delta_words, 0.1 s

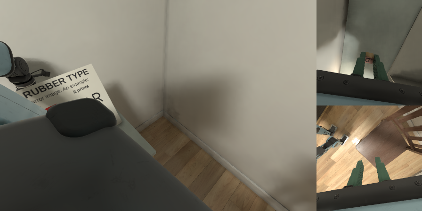R 460 342 -95, 0 100 1, 98 0 22, 29. L -555 492 482, -3 100 3, 71 4 -70, 19. Base. Head 42 46. Camera 1374, 0 72 69, 100 0 0

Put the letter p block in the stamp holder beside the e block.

R right 0 close 1 L right 6 up 20 near 13 tipaway 0 close 19 B500500500
